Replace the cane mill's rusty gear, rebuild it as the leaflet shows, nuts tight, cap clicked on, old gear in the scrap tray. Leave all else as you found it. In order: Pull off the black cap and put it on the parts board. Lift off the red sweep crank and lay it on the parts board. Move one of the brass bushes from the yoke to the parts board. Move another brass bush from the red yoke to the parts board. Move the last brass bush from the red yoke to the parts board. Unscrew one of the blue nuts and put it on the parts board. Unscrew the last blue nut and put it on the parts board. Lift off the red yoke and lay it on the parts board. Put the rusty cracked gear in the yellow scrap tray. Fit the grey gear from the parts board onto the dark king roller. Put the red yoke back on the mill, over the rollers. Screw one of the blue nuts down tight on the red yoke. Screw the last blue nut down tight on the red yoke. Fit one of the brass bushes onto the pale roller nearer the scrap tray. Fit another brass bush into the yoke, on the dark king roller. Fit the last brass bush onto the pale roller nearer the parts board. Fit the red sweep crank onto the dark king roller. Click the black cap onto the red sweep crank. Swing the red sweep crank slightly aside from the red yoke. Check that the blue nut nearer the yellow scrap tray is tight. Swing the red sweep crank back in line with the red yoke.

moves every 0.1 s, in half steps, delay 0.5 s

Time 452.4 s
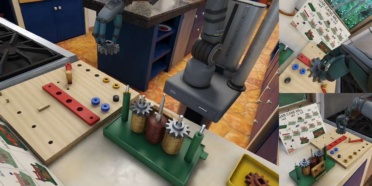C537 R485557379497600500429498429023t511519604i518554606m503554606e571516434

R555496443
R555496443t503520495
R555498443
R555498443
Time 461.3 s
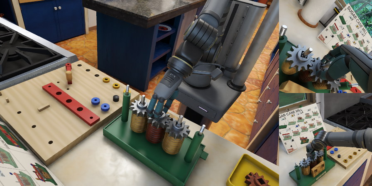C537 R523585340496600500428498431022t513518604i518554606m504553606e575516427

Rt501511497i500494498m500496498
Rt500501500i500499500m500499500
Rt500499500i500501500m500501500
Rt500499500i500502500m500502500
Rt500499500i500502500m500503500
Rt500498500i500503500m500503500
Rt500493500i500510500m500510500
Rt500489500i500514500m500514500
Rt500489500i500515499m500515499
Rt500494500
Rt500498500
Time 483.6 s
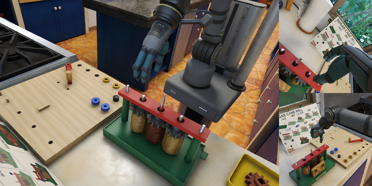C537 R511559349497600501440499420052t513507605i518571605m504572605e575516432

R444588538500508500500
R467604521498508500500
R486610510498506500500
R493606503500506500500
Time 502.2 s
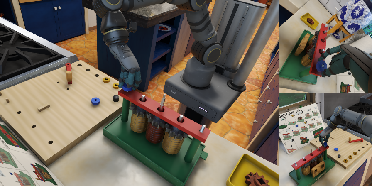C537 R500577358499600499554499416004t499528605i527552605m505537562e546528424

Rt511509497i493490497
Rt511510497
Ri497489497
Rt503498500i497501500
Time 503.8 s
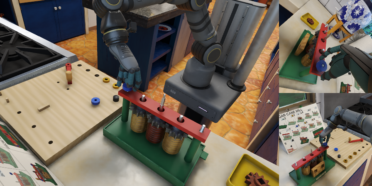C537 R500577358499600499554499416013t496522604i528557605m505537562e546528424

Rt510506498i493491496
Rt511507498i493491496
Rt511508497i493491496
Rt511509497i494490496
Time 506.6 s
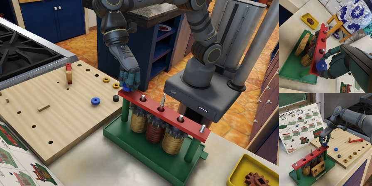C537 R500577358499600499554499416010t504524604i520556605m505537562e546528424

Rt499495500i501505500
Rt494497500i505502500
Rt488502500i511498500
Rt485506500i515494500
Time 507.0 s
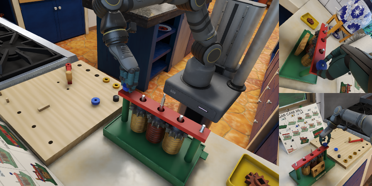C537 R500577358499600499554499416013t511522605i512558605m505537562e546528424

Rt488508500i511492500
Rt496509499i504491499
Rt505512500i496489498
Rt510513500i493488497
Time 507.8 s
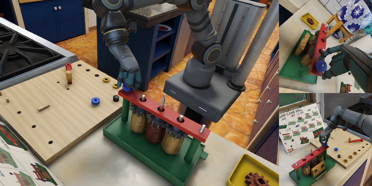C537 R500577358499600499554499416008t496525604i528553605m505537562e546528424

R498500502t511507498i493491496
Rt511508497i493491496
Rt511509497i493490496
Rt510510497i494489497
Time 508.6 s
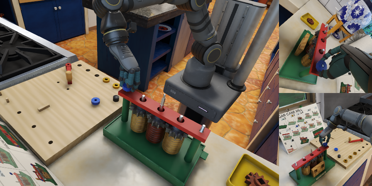C537 R500577358499600499554499416011t506523605i519556605m505537562e546528424

Rt496496500i503503500
R500500500t490499500i509500500
Rt485504500i514495500
Rt486508499i514492499
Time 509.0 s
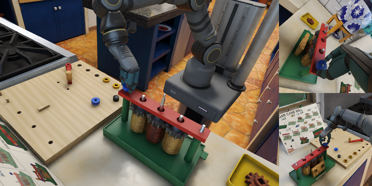C537 R500577358499600499554499416014t512521605i513558605m505537562e546528424

Rt493509499i508492499
Rt502511500i499490499
Rt508513500i493488498
Rt509512500i492488497
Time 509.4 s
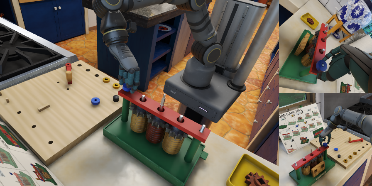C537 R500577358499600499554499416020t506517605i518562605m505537562e546528424

Rt510506500i494491497
Ri494491497
Rt511506499i494491497
Rt511507498i493491496
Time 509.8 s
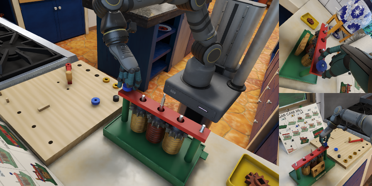C537 R500577358499600499554499416005t497527605i528552605m505537562e546528424

Rt511508497i492491496
Rt512509497
Rt511510497i493490496
Rt510511497
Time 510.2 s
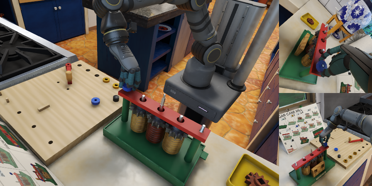C537 R500577358499600499554499416006t500526605i525553605m505537562e546528424

hold
Rt502497500i498502500
Rt501494500i499505500
Rt498495500i501505500
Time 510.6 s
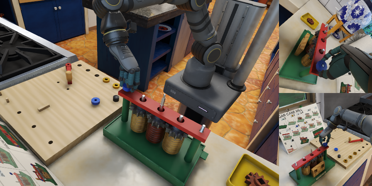C537 R500578358499600499554499416012t507523605i518557605m505537562e546528424

Rt493498500i507502500
Rt487502500i513497500
Rt485507499i514493500
Rt490508499i510492500
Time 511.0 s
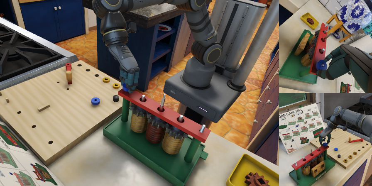C537 R500578358499600499554499416015t511520605i512559605m505537562e546528424

Rt498510500i502491499
Rt506512500i496489498
Rt510513500i493487497
Rt510507500i493490497
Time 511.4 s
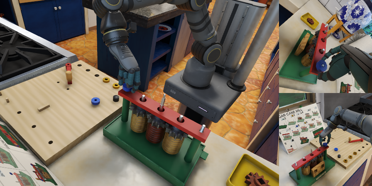C537 R500577358499600499554499416019t502518605i522560605m505537562e546528424

Rt510505500i493491497
Rt510505499
Rt510506498i493491496
Rt511507498i493491496
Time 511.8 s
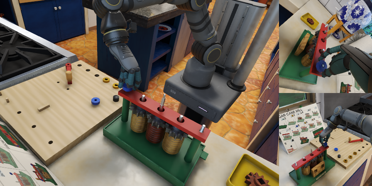C537 R500577358499600499554499416004t498528605i527552605m505537562e546528424

Rt511508497i493491496
Rt511509497i494490496
Rt510511497i495489497
hold
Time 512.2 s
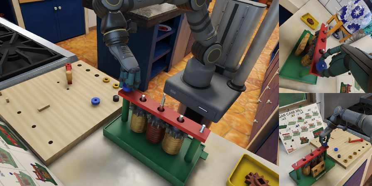C537 R500577358499600499554499416007t501526605i524554605m505537562e546528424

Rt503498500i497501500
Rt501495500i499504500
Rt500494500i500505500
Rt495497500i504503500
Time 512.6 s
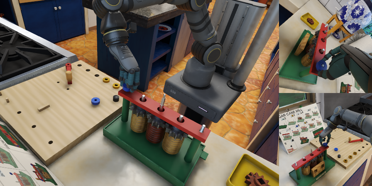C537 R500578358499600499554499416012t509522605i516557605m505537562e546528424

Rt489501500i510499500
Rt485506500i514494500
Rt486508499i512492500
Rt494509499i505492499
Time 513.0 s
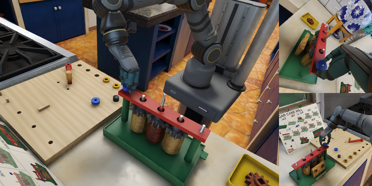C537 R500577358499600499554499416017t512519605i513560605m505537562e546528424

Rt504511500i498490498
Rt510513500i494488497
Rt511508500i493490497
Rt510506500
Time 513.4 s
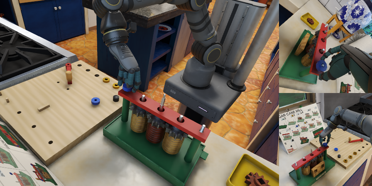C537 R500577358499600499554499416016t499519605i525559606m505537562e546528424

Rt510506499
Rt510506499i494491497
Rt511507498i493491496
Rt511508497i492491496
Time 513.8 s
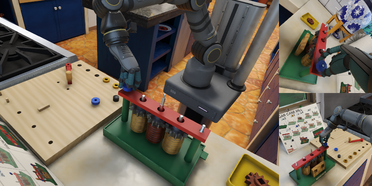C537 R500577358499600499554499416004t499528605i527552605m505537562e546528424

Rt512509497i493491496
Rt511510497i494490497
Rt510511497i496489497
Rt504498500i497501500
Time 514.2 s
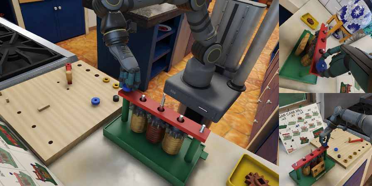C537 R500577358499600499554499416008t502525605i524554605m505537562e546528424

Rt502496500i499503500
Rt501494500i500505500
Rt498496500i502503500
Rt492499500i508501500
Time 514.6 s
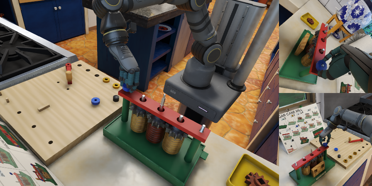C537 R500578358499600499554499416013t509522605i515557605m505537562e546528424

Rt486504500i513496500
Rt485508500i514493500
Rt491509499i509492499
Rt500510500i501491499
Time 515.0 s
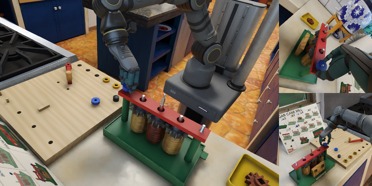C537 R500577358499600499554499416019t512518605i513561605m505537562e546528424

Rt507512500i494488498
Rt510512500i492487497
Rt510507500i493491497
Rt510506500
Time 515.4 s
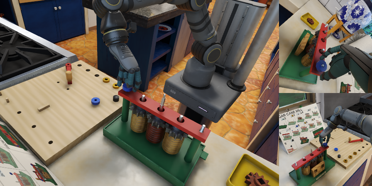C537 R500577358499600499554499416014t497520605i527557605m505537562e546528424

Rt511506499i494491496
Rt510507498i493491496
Rt511507497i493491496
Rt511508497i493490496
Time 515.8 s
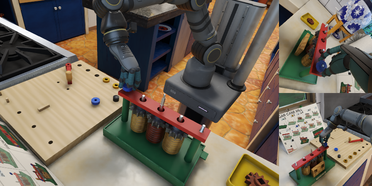C537 R500577358499600499554499416004t498528605i527552605m505537562e546528424

Rt511510497i494490497
Ri495489497
Rt508512497
Rt502497500i497502500
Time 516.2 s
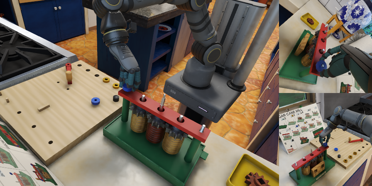C537 R500577358499600499554499416008t502525605i524555605m505537562e546528424

Rt501494500i499505500
Rt499495500
Rt494497500i505502500
Rt488502500i511498500
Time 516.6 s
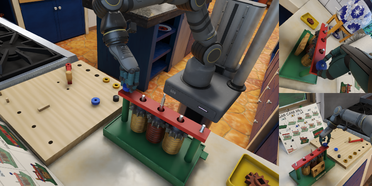C537 R500578358499600499554499416013t511522605i514557605m505537562e546528424

Rt485506500i515494500
Rt488508499i511492500
Rt496509499i504491499
Rt505512500i497489498
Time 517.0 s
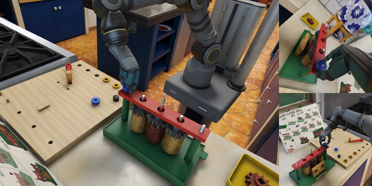C537 R500577358499600499554499416020t511517605i513562605m505537562e546528424

Rt510513500i493488497
Rt510508500i493490497
Rt510506500
Rt510506499i494491497
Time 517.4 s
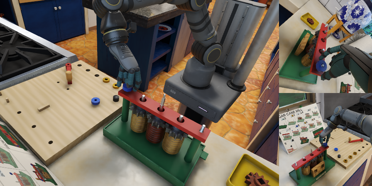C537 R500577358499600499554499416012t496522605i528556605m505537562e546528424

Rt510506498i493491496
Rt511507498i493491496
Rt512508497i493491496
R498500502i493490496
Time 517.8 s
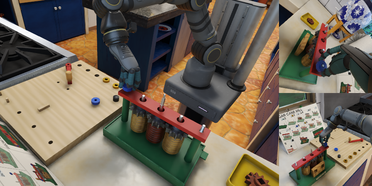C537 R500577358499600499554499416005t499528605i526553605m505537562e546528424

Rt511510497
Ri496489497
Rt504498500i497501500
Rt501495500i498504500
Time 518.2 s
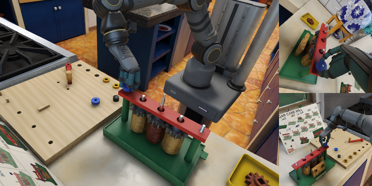C537 R500578358499600499554499416010t503524605i521555605m505537562e546528424

Rt501494500i500505500
Rt497496500i503503500
Rt491500500i510500500
Rt485505500i514495500
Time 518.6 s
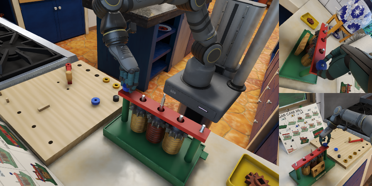C537 R500578358499600499554499416013t511522605i513557605m505537562e546528424

Rt486508500i514492500
Rt493509499i507492499
Rt502511500i499490499
Rt508513499i493488497
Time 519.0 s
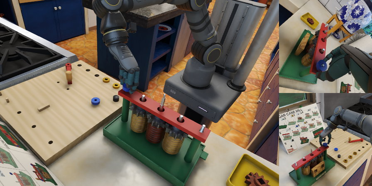C537 R500578358499600499554499416021t510516605i514562605m505537562e546528424

Rt509512500i492488497
Rt510506500i494491497
Ri493491497
Rt511505499
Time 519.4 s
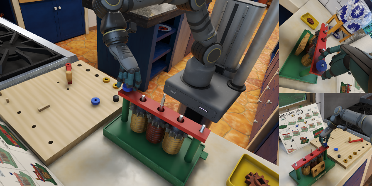C537 R500578358499600499554499416009t496524605i529554605m505537562e546528424

Rt511506498i493491496
Rt511507497i493490496
Rt511509497i493490496
Rt510510497i494489496
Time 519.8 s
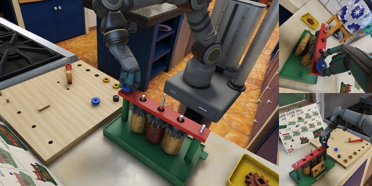C537 R500578358499600499554499416005t500528605i526553605m505537562e546528424

Rt509511497i495489497
hold
Rt502497500i498502500
Rt500494500i499505500
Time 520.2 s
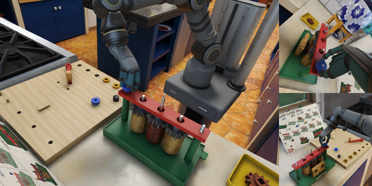C537 R500578358499600499554499416011t506523605i520556605m505537562e546528424

Rt498495500i502504500
Rt492497500i507502500
R500500500t487502500i513497500
Rt484507499i514493499
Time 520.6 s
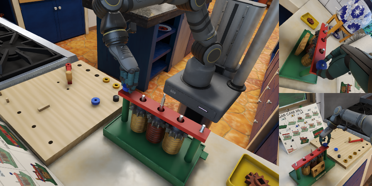C537 R500578358499600499554499416013t513522605i513558605m505537562e546528424

Rt490509499i510492499
Rt498510500i502491499
Rt506512500i495489498
Rt510513499i493488497
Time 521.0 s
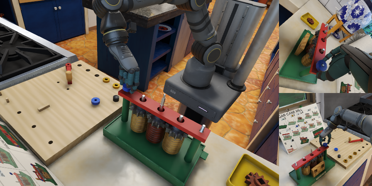C537 R500578358499600499554499416021t508517605i517562605m505537562e546528424

Rt510507500i493490498
Rt510506500i494491498
Rt510505499i493491497
Rt510506498i493491496
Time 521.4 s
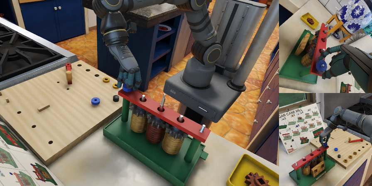C537 R500578358499600499554499416007t497526605i528553605m505537562e546528424

Rt511507498i493491496
Rt511508497i493491496
Rt511509497i494490496
Rt510510497i495489497
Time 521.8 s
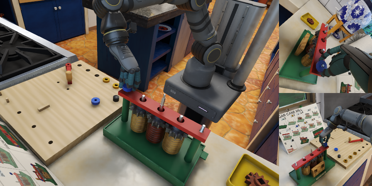C537 R500578358499600499554499416005t500527605i526553606m505537562e546528424

Rt508511497
Rt503498500i498501500
Rt501495500i499504500
Rt500494500i500505500
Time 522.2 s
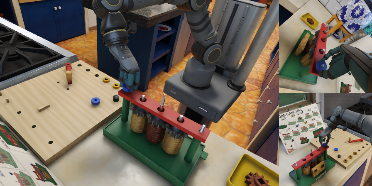C537 R500578358499600499554499416011t505523605i519556605m505537562e546528424

Rt496496500i504503500
Rt489500500i510499500
Rt485506500i514494500
Rt487508499i513493499
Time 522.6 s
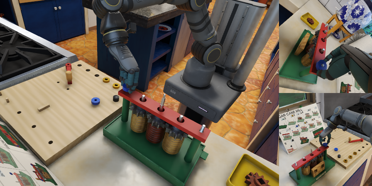C537 R500578358499600499554499416015t511521605i513559605m505537562e546528424

Rt495509499i506492499
Rt503511500i498490498
Rt509513500i493487497
Rt511508501i493490498
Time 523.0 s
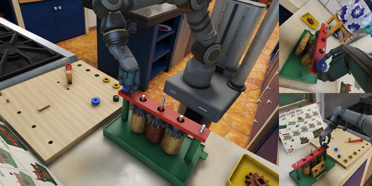C537 R500578358499600499554499416020t505517605i519561605m505537562e546528424

Rt510506500
Ri494491497
Rt510506498i493491496
Rt510507498i492491496
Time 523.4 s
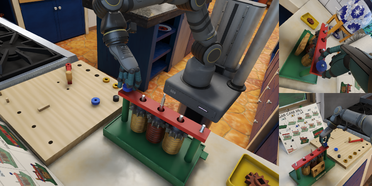C537 R500578358499600499554499416005t498527605i528553604m505537562e546528424

Rt511508497i492491496
Rt511509497i494490496
Rt510510497i495489497
Rt509511497i496489497
